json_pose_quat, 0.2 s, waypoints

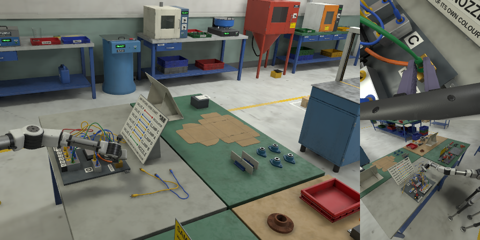R 947 277 75, 22 72 -66, 96 -29 0, 13. Base. Camera 691 -1183 1003, 35 83 -43, 93 -36 5
{"arm": {"position": [0.947, 0.277, 0.075], "rotation": [0.246, -0.732, -0.543, -0.329], "gripper": 0.013}, "base": [0.000, 0.000, 0.000]}

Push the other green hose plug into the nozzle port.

{"arm": {"position": [0.947, 0.277, 0.073], "rotation": [0.246, -0.733, -0.543, -0.329], "gripper": 0.000}}
